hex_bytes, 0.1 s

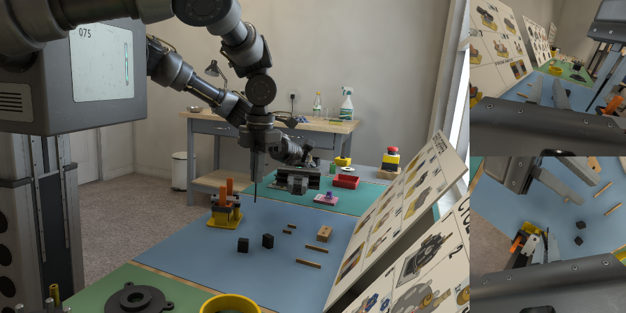R 62 232 790, 0 100 0, 54 0 -84, 4. L 158 249 768, -21 0 -98, -98 0 21, 21. Base. Camera 361, 1 23 97, 100 -4 0

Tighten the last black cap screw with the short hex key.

7DE7E07C0800800800FFD800800800800800800D03800800800
